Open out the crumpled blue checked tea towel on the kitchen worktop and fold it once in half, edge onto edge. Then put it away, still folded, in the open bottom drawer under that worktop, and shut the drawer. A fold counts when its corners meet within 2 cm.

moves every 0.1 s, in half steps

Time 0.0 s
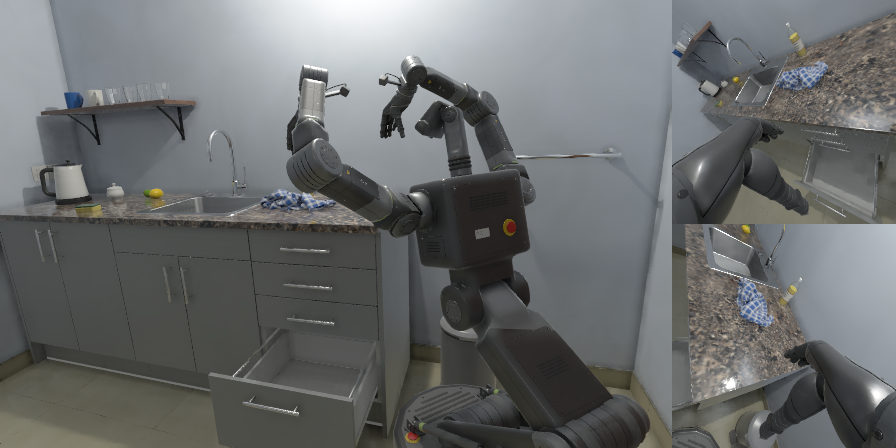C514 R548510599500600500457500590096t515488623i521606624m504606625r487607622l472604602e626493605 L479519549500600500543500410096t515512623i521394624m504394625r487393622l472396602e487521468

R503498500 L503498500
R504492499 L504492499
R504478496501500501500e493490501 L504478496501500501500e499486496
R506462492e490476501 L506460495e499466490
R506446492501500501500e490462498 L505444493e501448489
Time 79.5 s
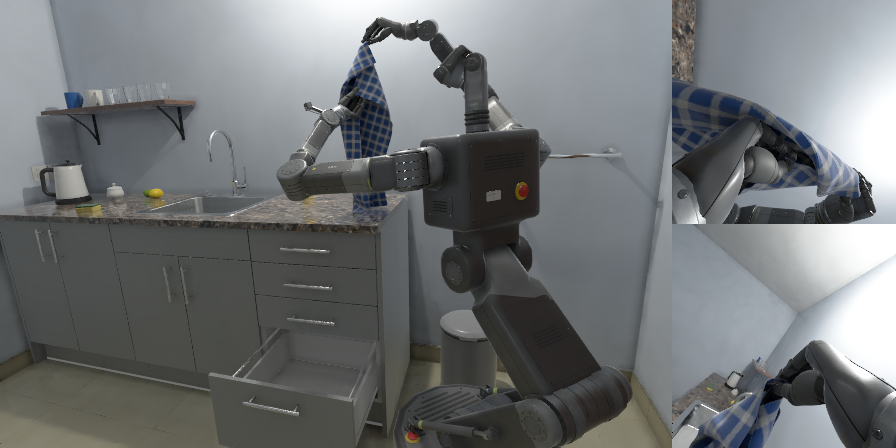C514 R532427640420553529450415518000t515540625i521552626m503549627r488547622l472549609e631483618 L521470635560425527489459410000t515459625i526452625m505452626r487453622l472451609e469536536

Rt501518494i499490496m501494497
Rt500516495i498491497
Rt500515495m500494497
Ri499491497
Rt500515495
Rt500514495
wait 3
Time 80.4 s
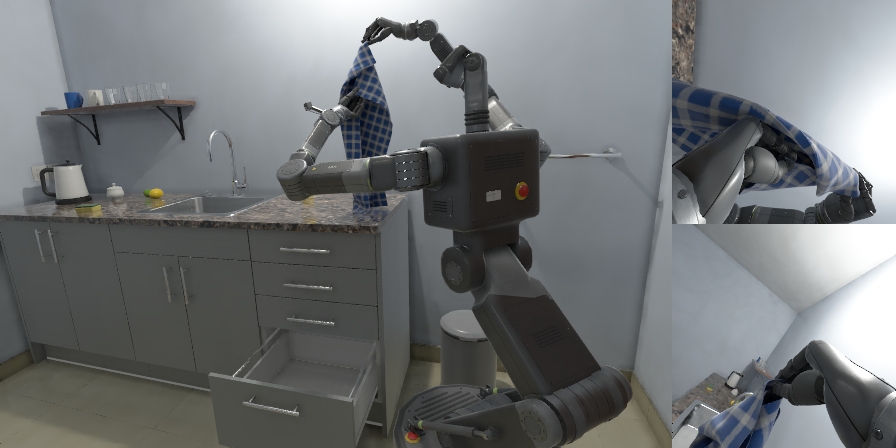C514 R532427640420553529450415518000t516539626i521552626m504549627r488547622l472549609e631483618 L521470635560425527489459410000t515459625i526452625m505452626r487453622l472451609e469536536

Le505516509
Le512534519
Le519544529
Ri500493497m500495497 Le521548529
Le528550537
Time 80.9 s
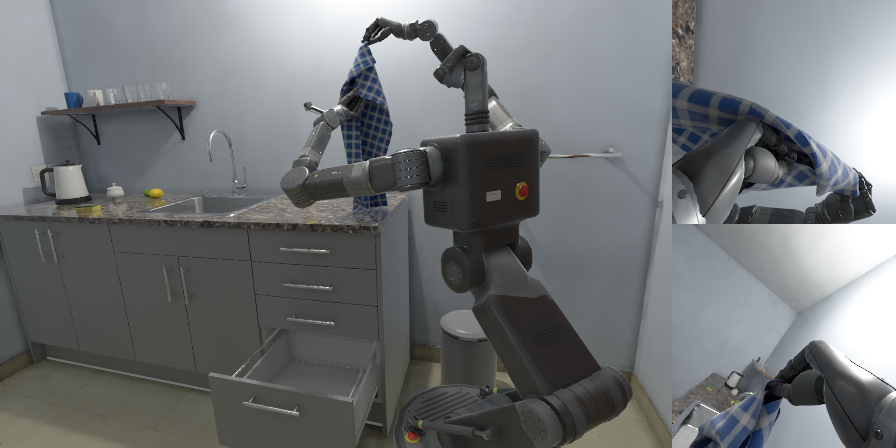C514 R532427640420553529450415518000t516539626i521552626m504548626r488547622l472549609e631483618 L521470635560425527489458410000t515459625i526452625m505452626r487453622l472451609e472544540

Rt500514496 L504496499e535554541
Ri499494498m501496498 Le542556546
Le547554549
Le554552551
L499500487503494506500e537540529
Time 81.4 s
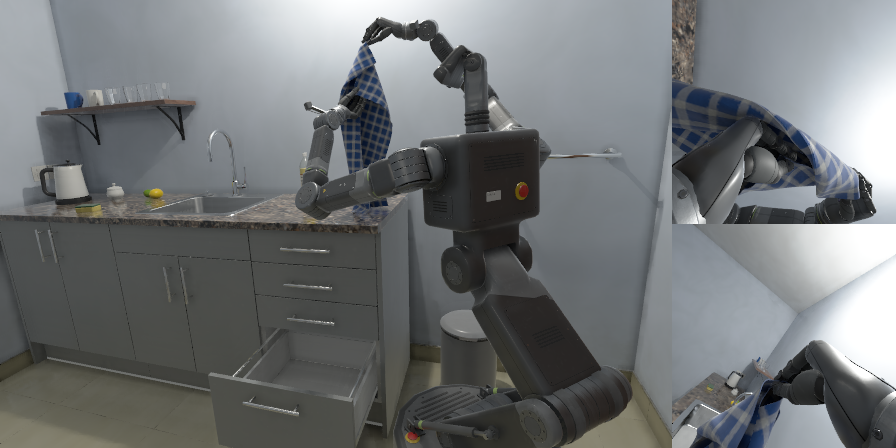C514 R532427640420553529450415518000t516539626i522552626m503548626r488547622l472549609e631483618 L521470635560425527489458410000t515459625i526452625m505452626r487453622l472451609e482556550

L492500467505486512500e505522493
L485502451505478517500e474506459
L483502443505476517500
L481502444506474519500
L480502448506476519500
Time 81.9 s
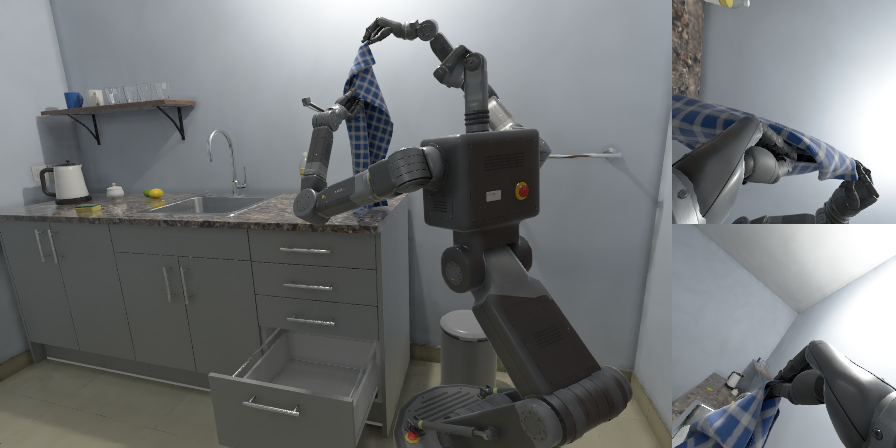C514 R532427639420553528450415518000t516539626i522552626m503548626r488547622l472549609e631483618 L518471626564431534506461408000t515459625i526452625m505452626r487453622l472451609e478559543

L477500454503476519500
L474498456505478517500
L475494461505478517500
L475494466506476519500
L474492469506474519500
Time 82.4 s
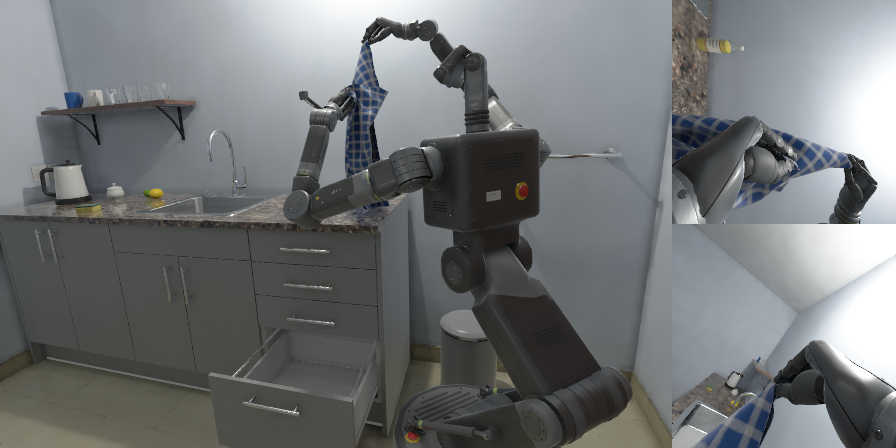C514 R532427640420553528450415518000t516539626i522552626m504548626r488547622l472549609e631483618 L511471615566440545532468411000t515459625i526452625m505452626r487453622l472451609e473558532

L474494472505476517500
L473492473505476517500
L473492476505478517500
L471492477505478517500
L471492477504480516500
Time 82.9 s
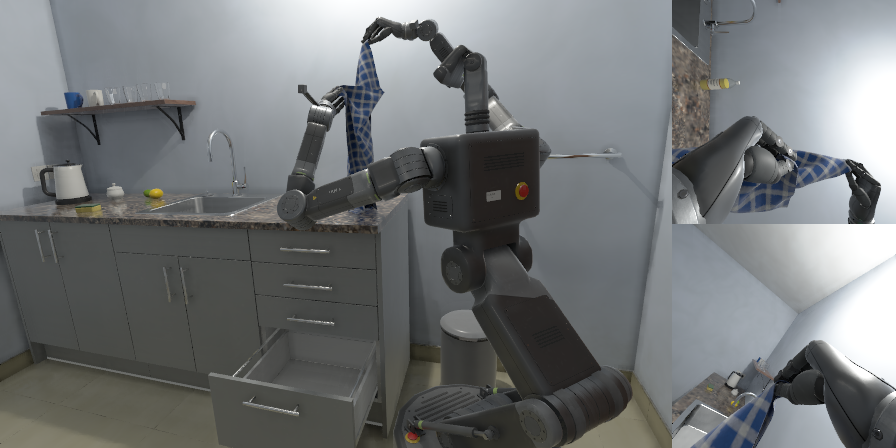C514 R532427640420553528450415518000t516539626i522552626m504548626r488547622l472549609e631483618 L504471610564447555552477417000t515459625i526452625m505452626r487453622l472451609e469556524

L471492477504480516500e495498480
L471492477504478516500
L473492479505478514500
L473490479505480514500
L471490477504480516500
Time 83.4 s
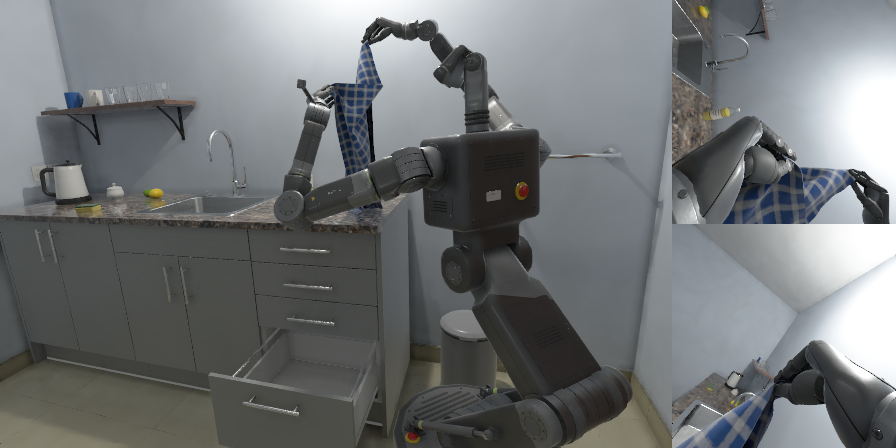C514 R532427640420553529450415518000t516539626i522552626m504548626r488547622l472549609e631483618 L495469605560453565569489429000t515459625i526452625m505452626r487453622l472451609e468556519

L471492477504480516500
L474492478505480514500
L477492481505482514500
L484494485504486510500
L493496493501492504500
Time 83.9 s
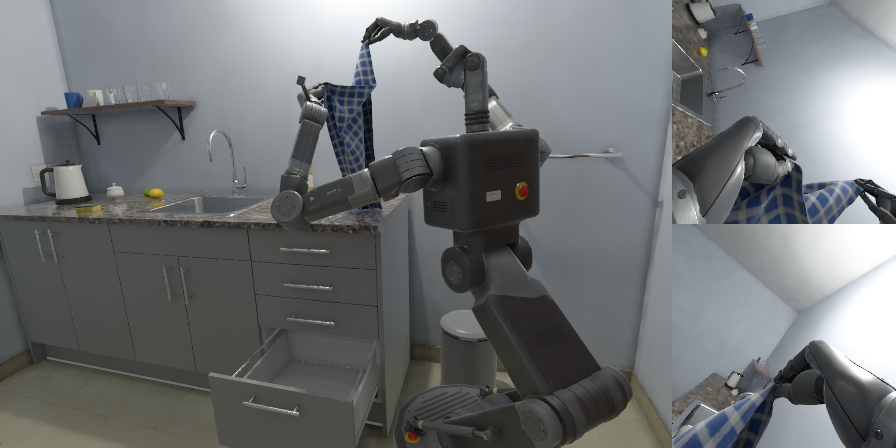C514 R532427640420553529450415518000t516539626i522552626m504548626r488547622l472549609e631483618 L488468601554458572580500440000t515459625i526452625m505452626r487453622l472451609e467555513

hold
hold
hold
hold
hold
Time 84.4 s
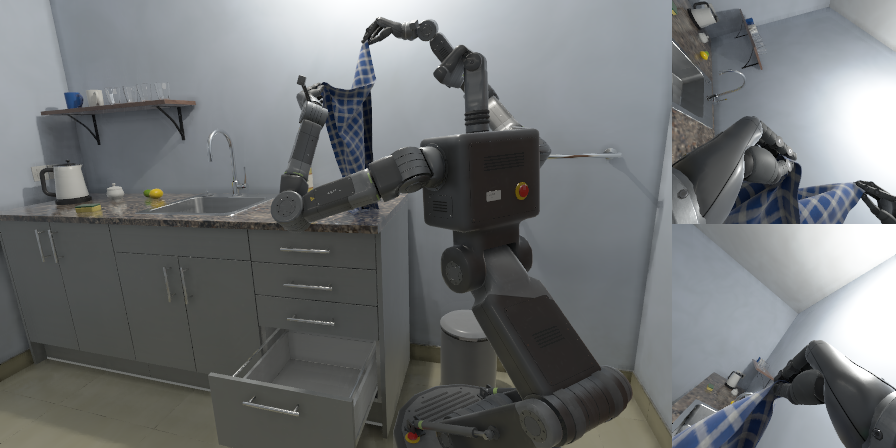C514 R532427640420553529450415518000t516539626i522552626m504548626r488547622l472549609e631483618 L488468601554458573581500441000t515459625i526452625m505452626r487453622l472451609e467555513

hold
hold
hold
hold
hold
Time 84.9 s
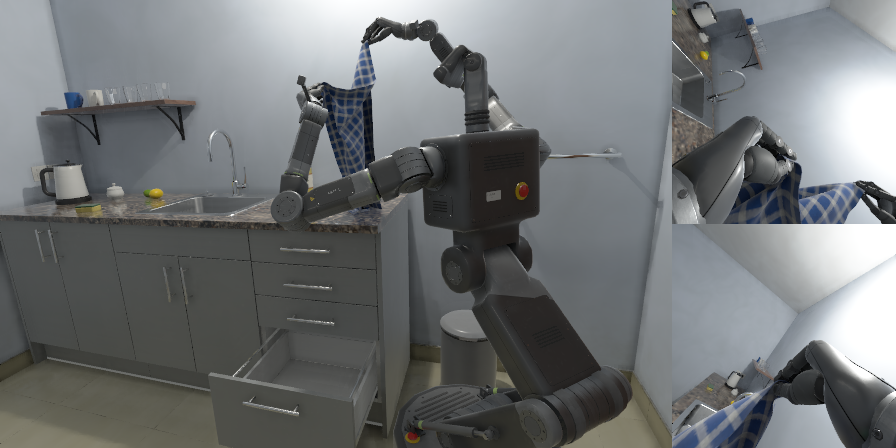C514 R532427640420553529450415518000t516539626i522552626m504548626r488547622l472549609e631483618 L487468601554458573581500441000t515459625i526452625m505452626r487453622l472451609e467555513

hold
hold
hold
hold
hold
hold
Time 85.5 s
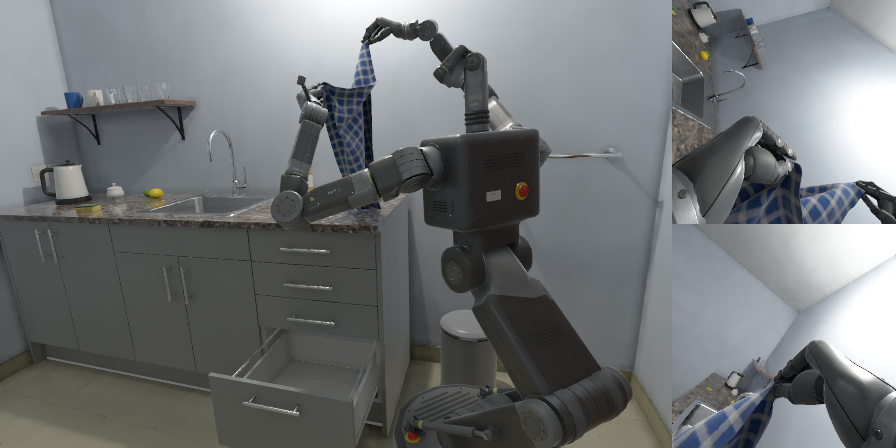C514 R532427640420553529450415518000t516539626i522552626m504548626r488547622l472549609e631483618 L487468601554458573580500441000t515459625i526452625m505452626r487453622l472451609e467555513

R512498495500502503500 L497484494499498511500
R519498494498506504500t501520493i499490496m501495497 L492472491502496523500
R526498493500510506500t502527489i498486494m501493496 L489462488501496531500
R527498491500510506500 L491462490500496533500
R529498490500510506500t502527489m501493496 L488460490501496534500
